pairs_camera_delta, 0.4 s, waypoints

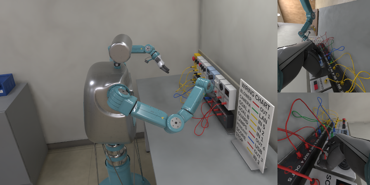R 471 37 1526, 73 59 35, -9 -43 90, 9, tips 18 30 106, 18 64 108, 6 43 74. L 220 -152 1851, 73 59 35, -9 -43 90, 11, tips 17 -28 107, 17 -66 108, 6 -43 75. Base. Camera 921, -9 -89 -44

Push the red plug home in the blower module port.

R: position x=+2 y=+5 z=+1 grip=-8 thumb thumb_x=+0 thumb_y=+5 thumb_z=+0 index index_x=+0 index_y=-5 index_z=+0 middle middle_x=+0 middle_y=+0 middle_z=+0 | L: grip=-1 thumb thumb_x=+0 thumb_y=+1 thumb_z=+0 index index_x=+0 index_y=+0 index_z=+1 middle middle_x=+0 middle_y=+0 middle_z=+0 | base forward=+0 left=+0 turn_left=+0.0
